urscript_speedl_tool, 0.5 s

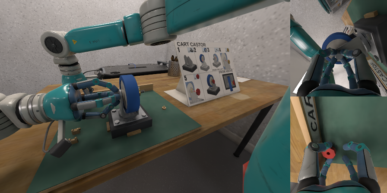R -258 198 350, -4 99 10, -36 8 -93, 39, tips 0 -30 123, 23 0 120, 0 22 120, -31 0 123. L -78 105 221, 92 -1 40, 9 98 -18, 16, tips 0 15 123, 14 0 123, 0 -14 123, -16 0 123. Base. Head -41 26. Camera 227, 0 43 90, 100 0 0

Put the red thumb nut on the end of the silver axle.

speedl(in_tool([0.031, 0.032, -0.009, 0.00, 0.00, 0.00]), a=5) # right
rq_move(183) # right
set_thumb([0.000, -0.007, 0.003]) # right
set_index([0.012, 0.000, 0.004]) # right
set_middle([0.000, 0.012, 0.005]) # right
set_ring([-0.012, 0.000, 0.004]) # right
speedl(in_tool([0.000, 0.000, 0.000, 0.00, 0.00, 0.00]), a=5) # left
rq_move(252) # left
set_thumb([0.000, 0.000, 0.000]) # left
set_index([0.000, 0.000, 0.000]) # left
set_middle([0.000, 0.000, 0.000]) # left
set_ring([0.000, 0.000, -0.002]) # left
set_base([0.000, 0.000, 0.000])
set_head([0.00, 0.00])
